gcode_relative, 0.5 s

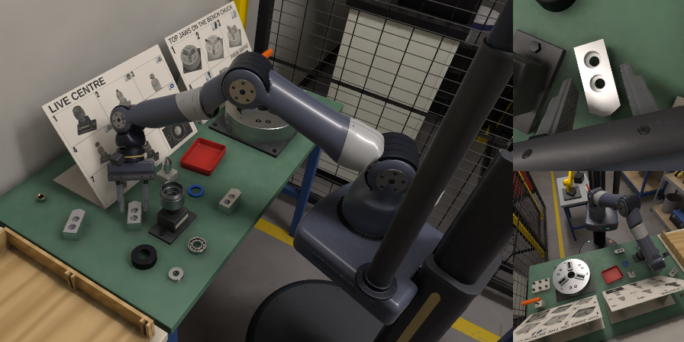R 498 401 43, -44 30 -85, 57 82 0, 47. Base. Camera -177 749 863, 47 -57 -67, -70 -71 11

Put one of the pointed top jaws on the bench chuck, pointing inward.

G91 G1 X-5.2 Y2.6 Z-17.6
